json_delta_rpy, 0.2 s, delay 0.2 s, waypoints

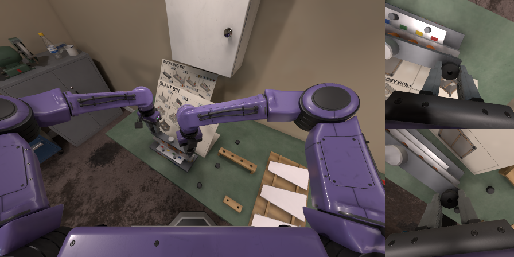R 422 14 149, 0 0 -100, 30 -95 0, 32. L 544 202 138, 0 0 -100, 39 92 0, 31. Base. Head 0 52. Camera 125 0 676, 62 0 -79, 0 -100 0

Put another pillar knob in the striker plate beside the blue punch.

{"right": {"position": {"x": 1.1, "y": 0.0, "z": -12.1}, "grip": 0.00}, "left": {"position": {"x": -0.4, "y": 0.1, "z": -1.2}, "rotation": {"roll": -0.1, "pitch": 0.1, "yaw": 0.0}, "grip": 0.23}}
